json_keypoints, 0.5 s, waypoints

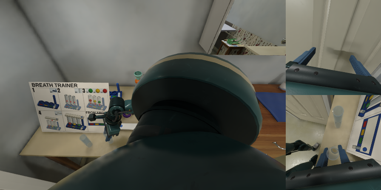R 332 -215 89, 25 32 -91, 78 -62 0, 31. L 318 465 610, 96 27 -7, 27 -96 0, 110. Base. Head -65 46. Camera 64 -73 634, 30 -63 -72, -90 -43 0
{"right": {"points": [301.8, -253.0, 198.9, 312.4, -198.7, 89.4, 352.4, -230.5, 89.4]}, "left": {"points": [202.9, 432.6, 618.0, 335.8, 402.9, 609.7, 300.1, 527.9, 609.7]}, "base": [0.0, 0.0, 0.000], "head": [-1.127, 0.800]}

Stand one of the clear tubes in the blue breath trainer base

{"right": {"points": [306.6, -384.0, 259.8, 341.1, -343.8, 151.6, 353.6, -359.5, 151.6]}, "left": {"points": [202.9, 432.7, 618.0, 335.9, 403.0, 609.6, 300.2, 528.0, 609.7]}, "base": [-0.1, 0.0, 0.000]}
